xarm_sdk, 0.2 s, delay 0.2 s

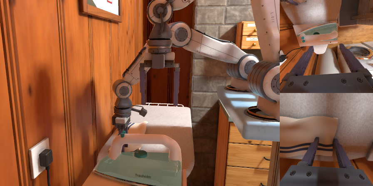R 750 21 893, 0 -4 -100, 3 100 -4, 45. L 590 235 1146, -2 0 -100, -100 0 2, 80. Camera 527 915 1319, 17 -96 -21, -98 -17 0
right.set_servo_cartesian([750.4, 20.6, 892.7, -177.6, -0.1, 178.4])
right.set_gripper_position(477)
left.set_servo_cartesian([590.3, 234.7, 1146.2, 179.0, 0.1, -90.1])
left.set_gripper_position(850)

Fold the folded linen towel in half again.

right.set_servo_cartesian([749.6, 8.0, 889.5, -175.8, 0.2, 178.4])
right.set_gripper_position(268)
left.set_servo_cartesian([590.5, 234.6, 1146.2, 178.9, 0.2, -90.1])
